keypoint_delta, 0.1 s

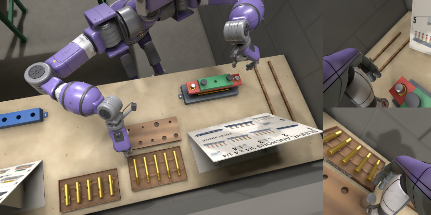R -113 839 108, -1 100 0, 24 0 -97, 41, tips 15 19 124, 24 75 125, 6 75 125, -10 40 66. L 387 743 441, 0 100 0, -100 0 9, 45, tips 15 -17 124, 23 -77 125, 7 -77 125, -10 -40 66. Base. Camera 920, 4 95 31, 100 -4 0

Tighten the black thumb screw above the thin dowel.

R499500500501500505503500496t500500500i500500500r500500499 L492499492504500489495500509t500500500i500500500m500500500r500500500 B500500500
